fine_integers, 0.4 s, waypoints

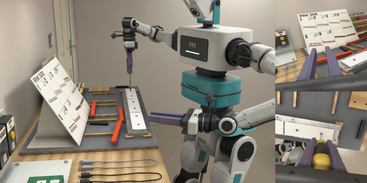R 269 -409 155, 0 0 -100, -35 -94 0, 29. L 466 212 130, 69 -72 0, -72 -69 0, 24. Base. Camera 972 1128 531, -42 -86 -28, -90 44 -1
26851,-40909,15523,30918,-5509,82,2874,46575,21218,12979,17519,-7437,17453,2394,0,0,0

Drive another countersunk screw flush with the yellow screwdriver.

27764,-38262,16801,31410,1044,33,1873,46548,21270,12990,17504,-7446,17466,2394,-3,6,5
